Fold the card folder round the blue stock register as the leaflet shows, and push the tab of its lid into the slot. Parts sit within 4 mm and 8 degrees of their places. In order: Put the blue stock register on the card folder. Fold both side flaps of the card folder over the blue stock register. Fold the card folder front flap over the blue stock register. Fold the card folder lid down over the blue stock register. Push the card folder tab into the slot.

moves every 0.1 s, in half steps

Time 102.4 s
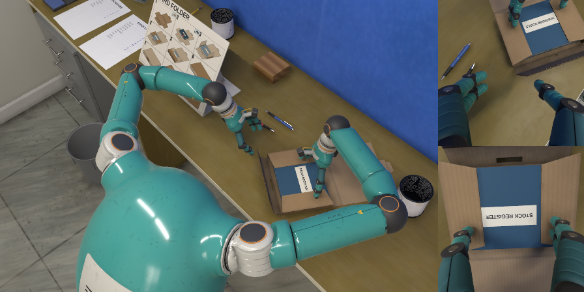C553 R555816453477597498487499599126t500426646i512573647m488575646e585752382 L511803482548587492475505403079t500548646i512452647m488452647e418763520

L515540511503502495500
L512530509501500496500
L510516506
Rt500502501 L507506503
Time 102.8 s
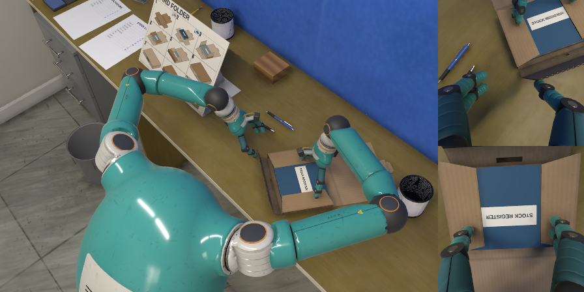C553 R555816453477597498487499599126t500426646i512573647m488575646e585752382 L514809483550586493475507404079t500548646i512452647m488452647e417768519

Rm500497501 L511498502500500498500
L515496503
L519496504499500494500
L521496503498500492500
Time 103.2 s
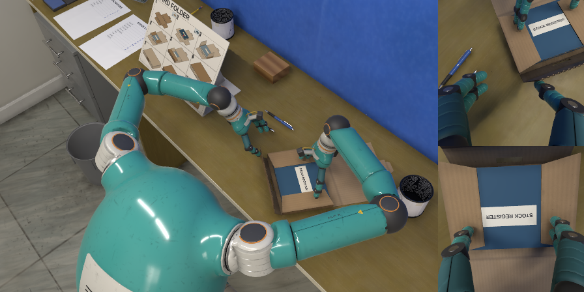C553 R555816453477597498487499599126t500426646i512573647m488575646e585752382 L517808484553585492475507404079t500548646i512452647m488452647e419768519

Rm500496502 L522496505498500490500
L522498505498500490500
L521500503496500491500
L521500503495500489500
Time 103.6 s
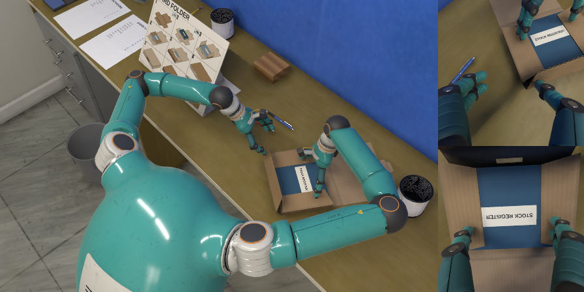C553 R555816453477597498487499599126t500426646i512573647m488574647e585752382 L521807485558581491475507403080t500549646i512452647m488452647e419770519

L519504502497500488500
Rm500496501 L517506502498500490500
L517504502498500490500
L515504503498498490500
